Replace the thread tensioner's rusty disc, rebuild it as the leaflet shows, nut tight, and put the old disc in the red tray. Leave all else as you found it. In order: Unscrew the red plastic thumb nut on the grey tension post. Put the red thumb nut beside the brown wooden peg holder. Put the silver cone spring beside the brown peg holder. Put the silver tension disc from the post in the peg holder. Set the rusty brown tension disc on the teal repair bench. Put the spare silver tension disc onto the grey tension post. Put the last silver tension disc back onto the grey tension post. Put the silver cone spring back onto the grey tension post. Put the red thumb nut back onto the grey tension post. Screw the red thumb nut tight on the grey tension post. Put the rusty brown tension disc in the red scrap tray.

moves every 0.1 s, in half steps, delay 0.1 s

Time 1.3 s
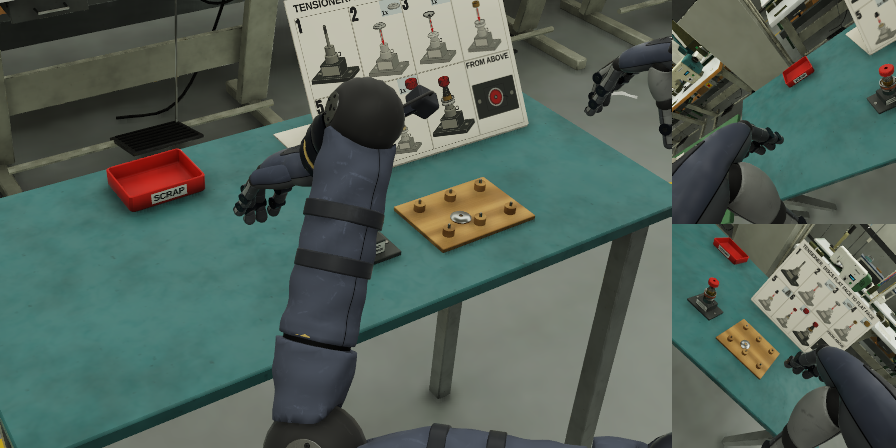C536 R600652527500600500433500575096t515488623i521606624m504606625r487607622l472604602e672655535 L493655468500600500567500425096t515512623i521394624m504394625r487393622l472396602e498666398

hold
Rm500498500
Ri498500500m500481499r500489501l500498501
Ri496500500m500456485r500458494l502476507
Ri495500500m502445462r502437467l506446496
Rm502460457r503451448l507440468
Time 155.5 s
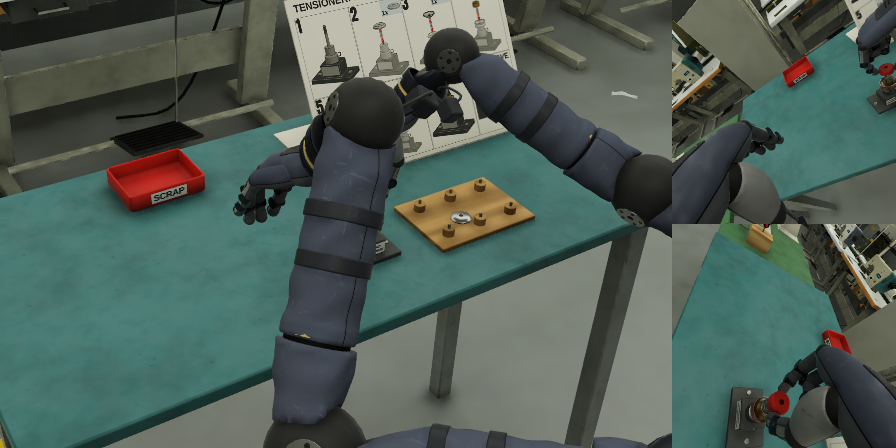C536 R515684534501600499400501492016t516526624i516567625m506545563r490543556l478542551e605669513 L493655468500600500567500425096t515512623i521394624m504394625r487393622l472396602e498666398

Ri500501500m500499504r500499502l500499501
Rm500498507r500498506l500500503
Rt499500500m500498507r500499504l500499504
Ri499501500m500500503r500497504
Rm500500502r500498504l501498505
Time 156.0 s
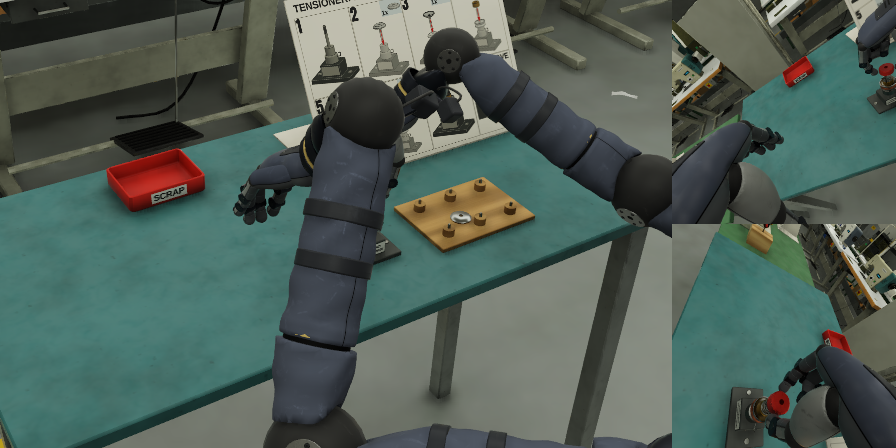C536 R515684534501600499400501492016t516525624i516568625m506543569r490542560l478541554e605669513 L493655468500600500567500425096t515512623i521394624m504394625r487393622l472396602e498666398

R500500500500506500500m500500502l501498503
R502500499500528500500l501499503
R502500499500550500500m500500502r500500502
R500500500500560500500m500500502
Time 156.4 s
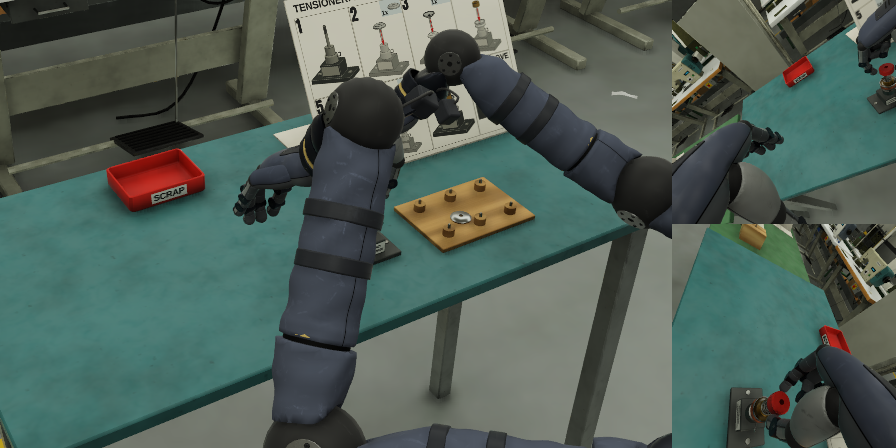C536 R515684534501600499400501501016t515525624i515569625m506543571r490539564l479539558e606670513 L493655468500600500567500425096t515512623i521394624m504394625r487393622l472396602e498666398

R500500500502562499500r500501501l500500501
R500498500502560499500m500501502
R500500497500560500500
R500500497500562500500
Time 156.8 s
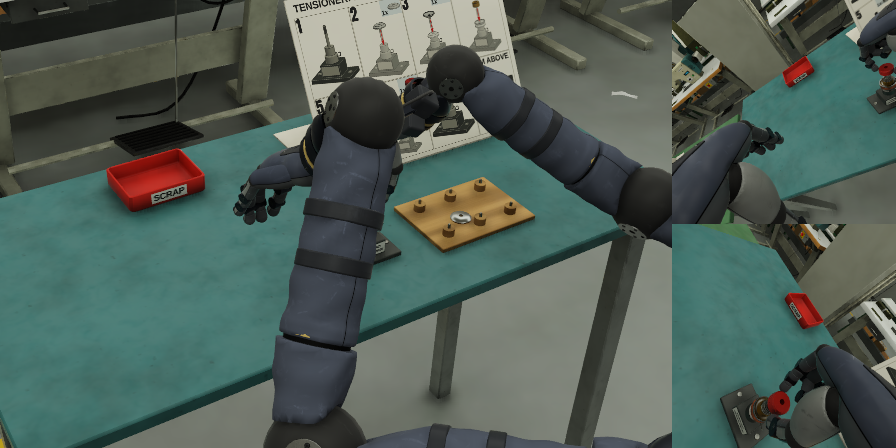C536 R515684534501600499411501545016t515525624i515569625m506543573r490540566l479539560e606674513 L493655468500600500567500425096t515512623i521394624m504394625r487393622l472396602e498666398

R499500498500562500500
R500500500500554500500
R500500500502532499500
R500498500
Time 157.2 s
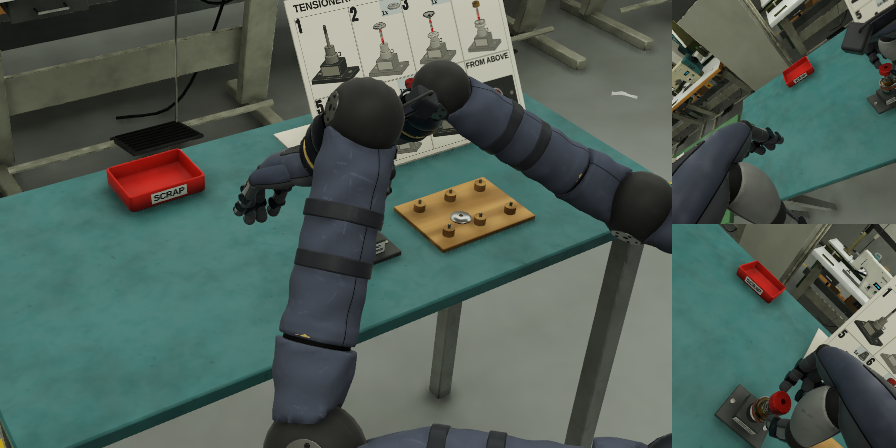C536 R515684533500600499439501579017t515525624i515569625m506543574r490540566l479539560e602673509 L493655468500600500567500425096t515512623i521394624m504394625r487393622l472396602e498666398

hold
hold
R501500502
hold
hold
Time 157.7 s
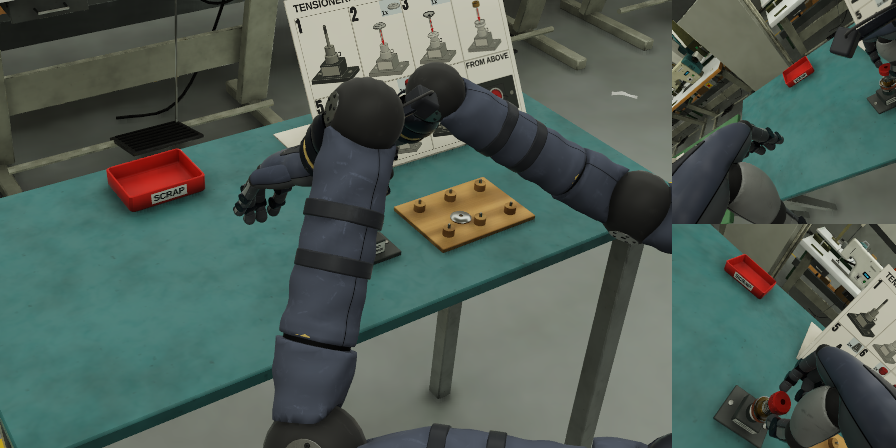C536 R515684534500600500443500582017t515525624i515569625m506543574r490540566l479539560e601672508 L493655468500600500567500425096t515512623i521394624m504394625r487393622l472396602e498666398

Rt500501500
Rt500505500i500496500
hold
Rt500505500i500495500
Rt500499500i500495500
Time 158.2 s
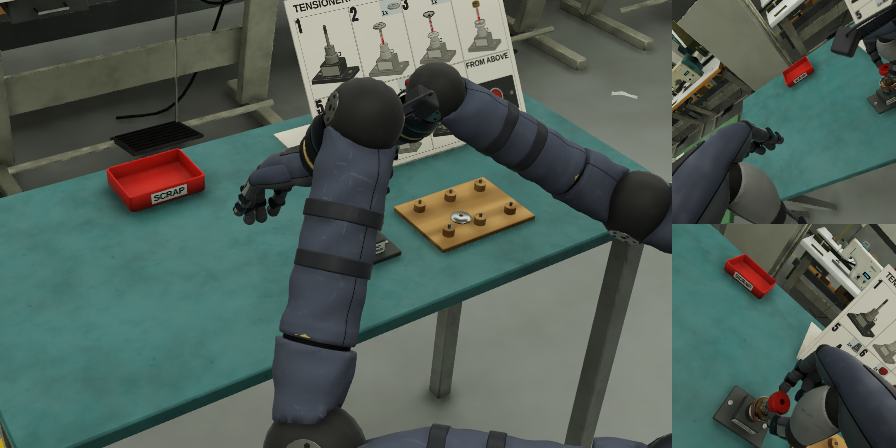C536 R515684534500600500443501582013t515527625i515567625m506543574r490540566l479539560e601672508 L493655468500600500567500425096t515512623i521394624m504394625r487393622l472396602e498666398

Rt501503499i501497499
Rt501509498i501493498m500500498r500500498l500500498
Rt501514496i502489496m500500497r500500497l501500497
Ri502489497m500500497r500500497
Rt501514497i502488497m500500497r500500497l501501497
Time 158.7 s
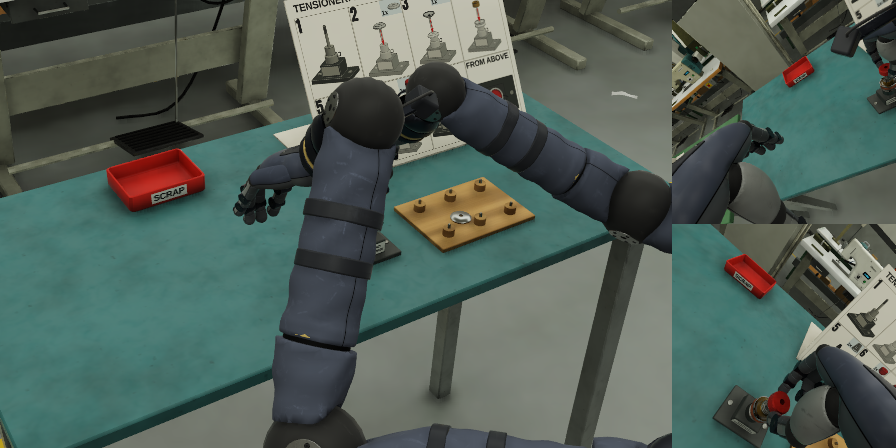C536 R515684534500600500443501582011t515528624i515565625m507543573r490540564l479539558e601672508 L493655468500600500567500425096t515512623i521394624m504394625r487393622l472396602e498666398

Rm500500497r500500497
Rm500500497r500500497l500500498
Rt501513496m500500497r500500497l500500498
hold
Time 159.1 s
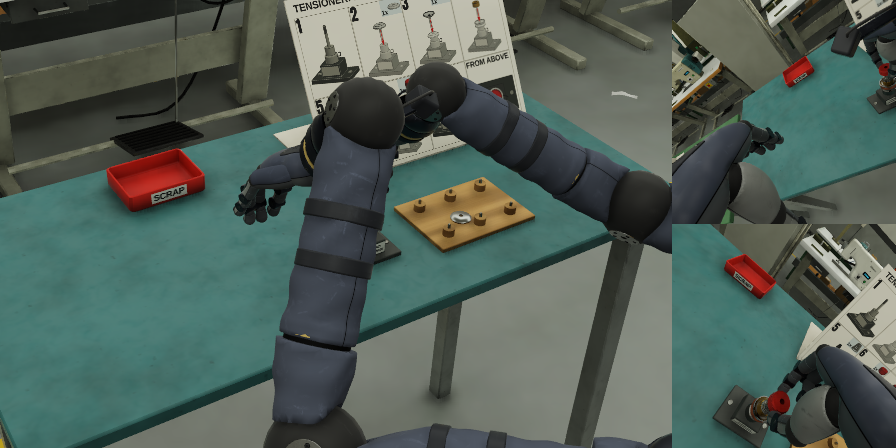C536 R516684534500600500443500582010t515529625i516565625m507544569r490540560l479540555e601672508 L493655468500600500567500425096t515512623i521394624m504394625r487393622l472396602e498666398

Rm500500497r500501497l500501498
hold
Rm500500497l500501498
Rm500501498r499501499
hold
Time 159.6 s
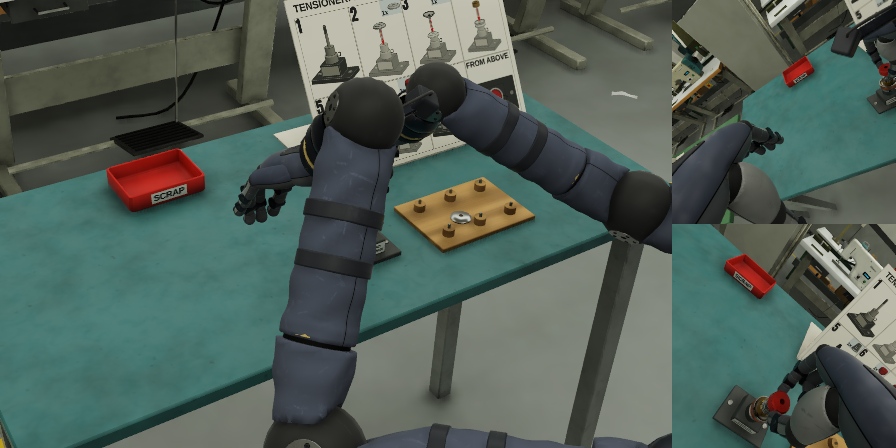C536 R516684534500600500443500582011t515529624i516564625m507544564r491541557l479541552e601672508 L493655468500600500567500425096t515512623i521394624m504394625r487393622l472396602e498666398

hold
R500500500498494501500m500501499r500502499l500501500
R500500500498472501500
R500500500500450500500
R500500500500440500500
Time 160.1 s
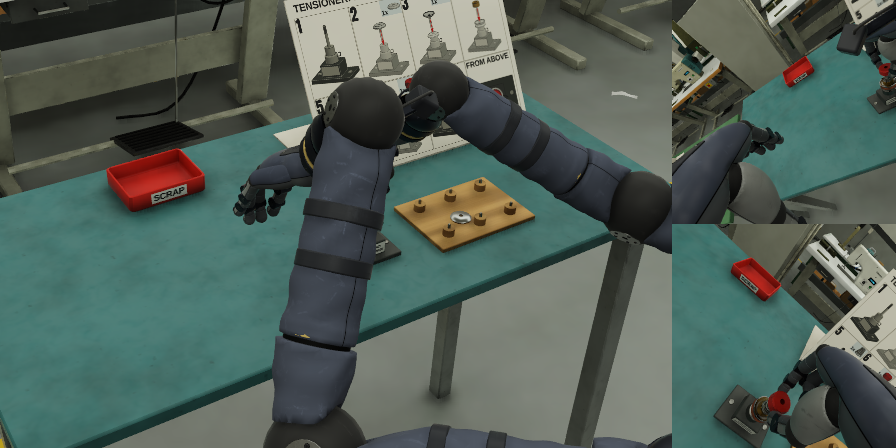C536 R515684534500600499436501577011t515529624i516565625m507545563r490543556l478542551e603673509 L493655468500600500567500425096t515512623i521394624m504394625r487393622l472396602e498666398

R500500500500438500500
R500500500498440501500
R500500500498440501500
R500500500500440500500
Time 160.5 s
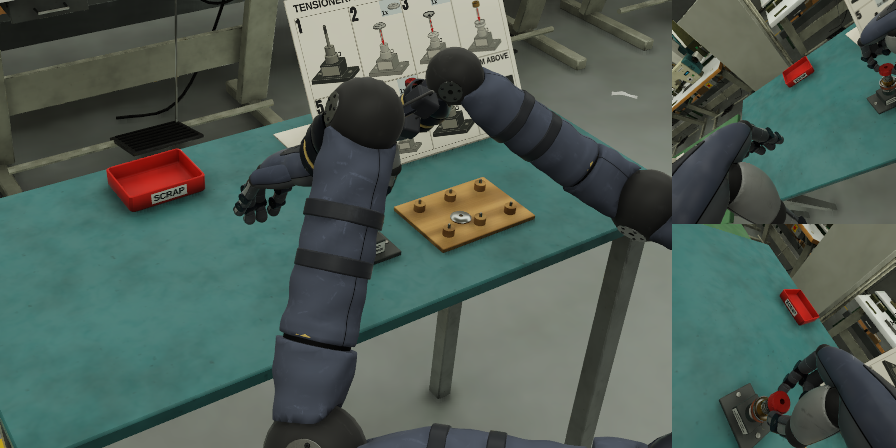C536 R516684534500600499408501540011t515529624i516565625m507545562r490543556l478542551e606674513 L493655468500600500566500425096t515512623i521394624m504394625r487393622l472396602e498666398

R500500500500438500500
R500498500500444500500
R500498500500468500500
R500500500500490500500
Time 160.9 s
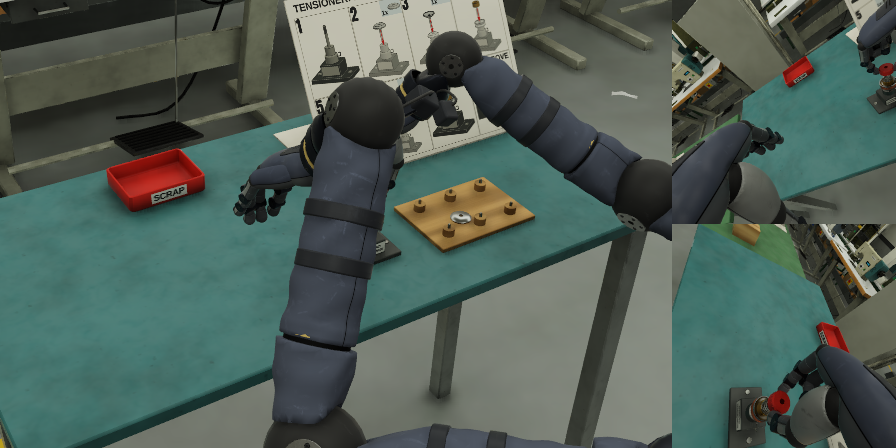C536 R516684534501600499400501496011t515529624i516565625m507545562r490543556l478542551e605670513 L493655468500600500567500425096t515512623i521394624m504394625r487393622l472396602e498666398

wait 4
R500498500
hold
R500496500
hold
R500496500
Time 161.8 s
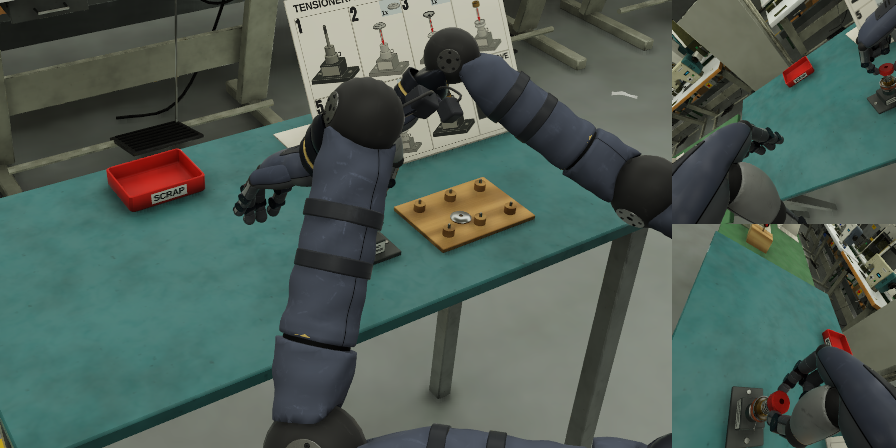C536 R515684534501600499400501492011t515529624i516564625m507545562r490543556l478542551e605669513 L493655468500600500567500425096t515512623i521394624m504394625r487393622l472396602e498666398

R500500500
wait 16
Rt500507498i500494498
Rt500499500i500499500
Rt500499500i500502500
Rt500498500i500503500
Rt500498500i500503500
hold
Rm500499503r500499502l500499501
Rt500499500m500499506r500496503l501498505
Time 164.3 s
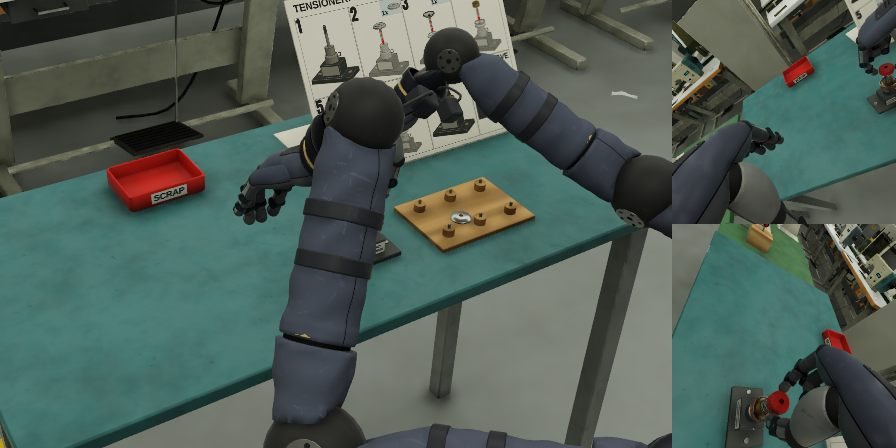C536 R515684534501600499400501492017t515525624i515568625m507545563r490543556l478542551e605669513 L493655468500600500567500425096t515512623i521394624m504394625r487393622l472396602e498666398

Rr500499505l500499503
Rm500500506r500499503l501499505
Rm500499505r500501505l501499504
hold
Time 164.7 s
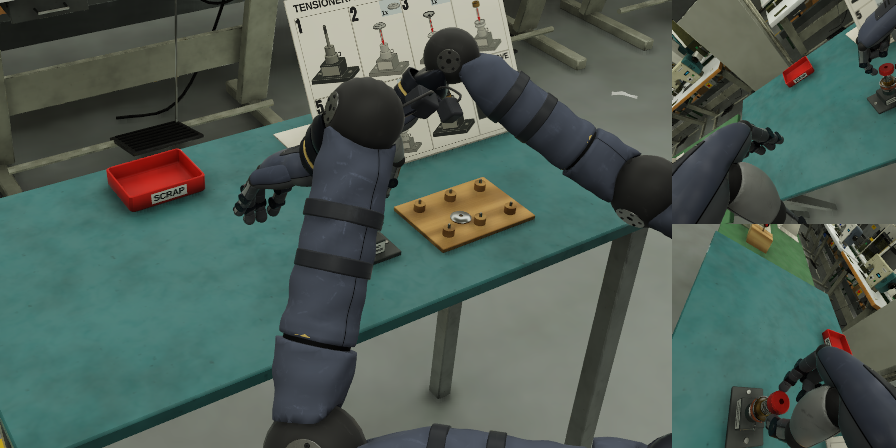C536 R515684534501600499400501492017t515525624i515569625m507544570r490541561l478540556e605669513 L493655468500600500567500425096t515512623i521394624m504394625r487393622l472396602e498666398

Rm499500502l500500502
R500500500500514500500m499500502r500500502l500500501
R500500500500538500500
R502500499500556500500
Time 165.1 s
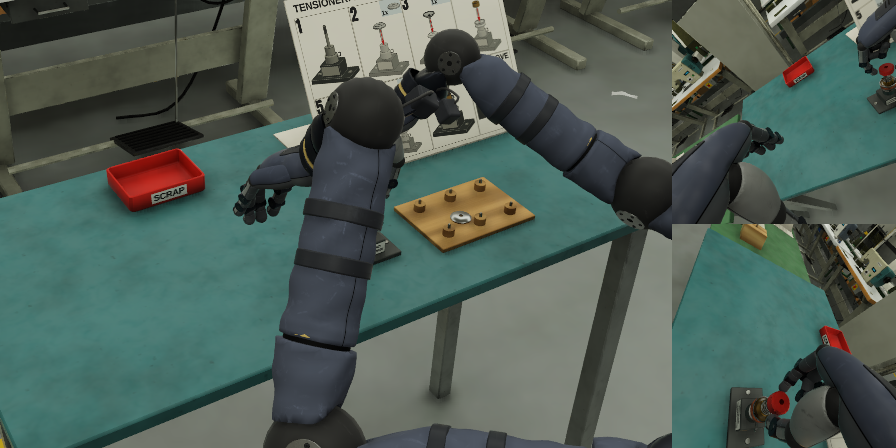C536 R515684534501600499400501500017t515525624i516569625m506543573r490541565l479539559e605669513 L493655468500600500567500425096t515512623i521394624m504394625r487393622l472396602e498666398

R502500499500560500500r500499501
R500500500502560499500
R500500500502562499500
R499500498500562500500
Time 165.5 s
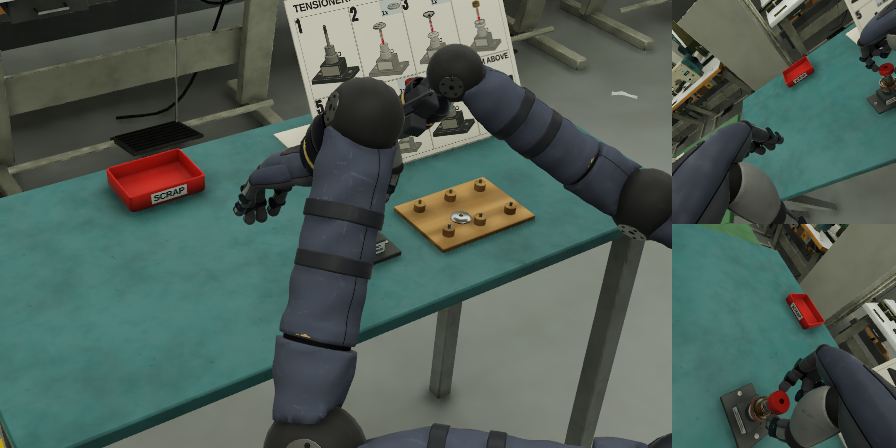C536 R516684534501600499410501544017t515525624i516569625m506543574r490540566l479539559e606674513 L493655468500600500567500425096t515512623i521394624m504394625r487393622l472396602e498666398

R499500498500560500500
R500498500502560499500
R502498499502548499500
R502500499500522500500
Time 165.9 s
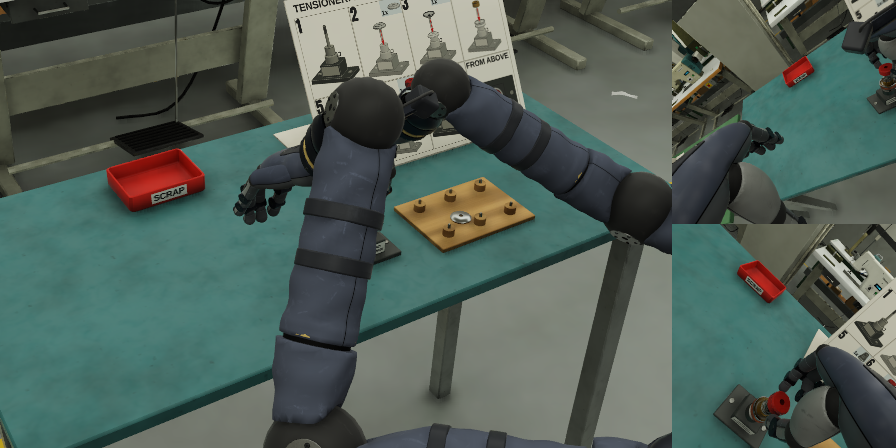C536 R515684534500600499439501579017t515525624i516569625m506543574r490540566l479539559e602673509 L493655468500600500567500425096t515512623i521394624m504394625r487393622l472396602e498666398

R500500500
R501500502500500500500
hold
hold
hold
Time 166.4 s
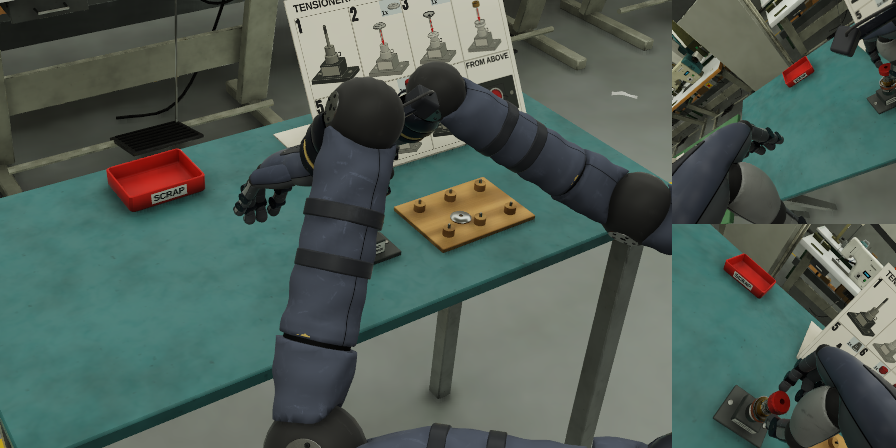C536 R516684534500600499443501582017t515525624i516569625m506543574r490540566l479539559e601672508 L493655468500600500567500425096t515512623i521394624m504394625r487393622l472396602e498666398

hold
Rt500504500i500496500
Rt500505500i500495500
Rt500505500i500495500
Rt500501500i500499500
